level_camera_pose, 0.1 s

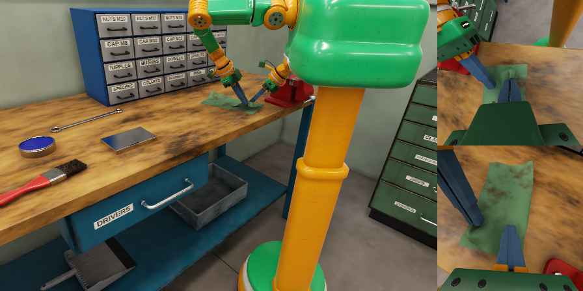R 155 397 1132, -58 78 21, 33 -1 94, 0. L 121 373 1075, 55 83 9, -38 35 -86, 2. Camera 1293, 2 48 88, 100 -4 0
R539599533442578521533499594000 L530593519555583509462535414002

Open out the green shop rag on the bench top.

R539600533442579521533499594000 L530592518560577521465549420002
